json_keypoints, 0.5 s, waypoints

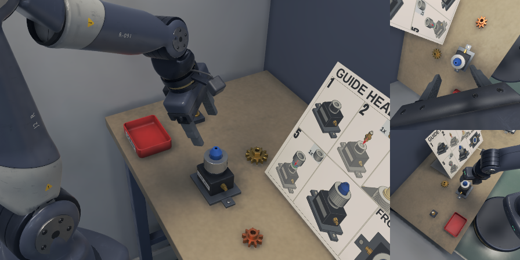R 373 -198 181, 19 -28 -94, -96 13 -24, 72. Camera -298 -351 736, 75 19 -64, 24 -97 -1
{"arm": {"points": [349.3, -164.5, 294.3, 416.8, -203.8, 192.2, 328.2, -191.8, 170.5]}}

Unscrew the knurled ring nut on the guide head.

{"arm": {"points": [369.1, -199.3, 290.4, 402.9, -251.2, 177.8, 354.4, -174.1, 165.3]}}
